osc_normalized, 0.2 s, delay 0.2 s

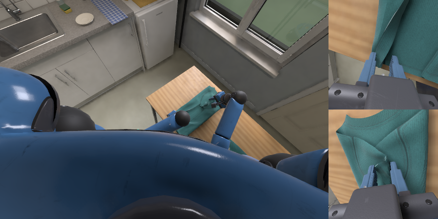R 505 -245 873, 32 26 -91, -60 -70 -40, 30. L 312 14 869, 21 23 -95, -62 -72 -31, 30. Base. Camera 85 12 1620, 36 8 -93, 21 -98 0

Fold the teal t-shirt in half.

[-0.025, -0.031, -0.009, -0.069, 0.102, 0.012, 0.21, -0.022, -0.034, 0.001, -0.079, 0.073, 0.000, 0.28, 0.000, 0.000, 0.000]
